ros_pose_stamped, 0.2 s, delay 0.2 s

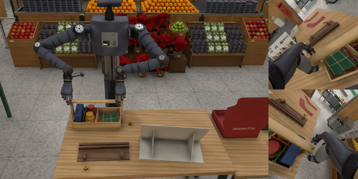R 453 -278 202, 0 0 -100, 100 -1 0, 48, tips 15 15 124, 24 78 126, 7 78 125, -10 41 64, -21 39 57. L 450 67 200, 0 0 -100, -100 0 0, 48, tips 15 -15 124, 24 -78 125, 6 -78 125, -10 -41 64, -22 -40 58. Base. Camera 1836 111 1231, -83 4 -56, 4 100 2
right_pose: {position: {x: 0.4526, y: -0.2781, z: 0.2023}, orientation: {x: 0.709, y: 0.705, z: 0.000, w: 0.001}}
right_gripper: {position: 0.0481}
right_thumb: {thumb_x: 0.0145, thumb_y: 0.0152, thumb_z: 0.1243}
right_index: {index_x: 0.0239, index_y: 0.0784, index_z: 0.1258}
right_middle: {middle_x: 0.0065, middle_y: 0.0784, middle_z: 0.1252}
right_ring: {ring_x: -0.0098, ring_y: 0.0407, ring_z: 0.0645}
right_little: {little_x: -0.0212, little_y: 0.0390, little_z: 0.0573}
left_pose: {position: {x: 0.4503, y: 0.0672, z: 0.1998}, orientation: {x: -0.708, y: 0.707, z: 0.001, w: 0.001}}
left_gripper: {position: 0.0480}
left_thumb: {thumb_x: 0.0151, thumb_y: -0.0153, thumb_z: 0.1241}
left_index: {index_x: 0.0243, index_y: -0.0782, index_z: 0.1248}
left_middle: {middle_x: 0.0063, middle_y: -0.0784, middle_z: 0.1250}
left_ring: {ring_x: -0.0102, ring_y: -0.0406, ring_z: 0.0645}
left_little: {little_x: -0.0219, little_y: -0.0395, little_z: 0.0576}
base: {forward: 0.0000, left: 0.0000, turn_left: 0.000}

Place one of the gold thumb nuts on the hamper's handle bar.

right_pose: {position: {x: 0.4519, y: -0.2787, z: 0.2386}, orientation: {x: 0.709, y: 0.705, z: -0.001, w: 0.001}}
right_thumb: {thumb_x: 0.0146, thumb_y: 0.0154, thumb_z: 0.1243}
right_index: {index_x: 0.0240, index_y: 0.0791, index_z: 0.1258}
right_ring: {ring_x: -0.0098, ring_y: 0.0407, ring_z: 0.0665}
right_little: {little_x: -0.0212, little_y: 0.0390, little_z: 0.0593}
left_pose: {position: {x: 0.4502, y: 0.0665, z: 0.2381}, orientation: {x: -0.708, y: 0.707, z: 0.001, w: 0.000}}
left_thumb: {thumb_x: 0.0153, thumb_y: -0.0153, thumb_z: 0.1241}
left_index: {index_x: 0.0242, index_y: -0.0783, index_z: 0.1248}
left_middle: {middle_x: 0.0063, middle_y: -0.0784, middle_z: 0.1249}
left_ring: {ring_x: -0.0102, ring_y: -0.0406, ring_z: 0.0664}
left_little: {little_x: -0.0209, little_y: -0.0395, little_z: 0.0596}
base: {forward: -0.0001, left: 0.0000, turn_left: 0.000}
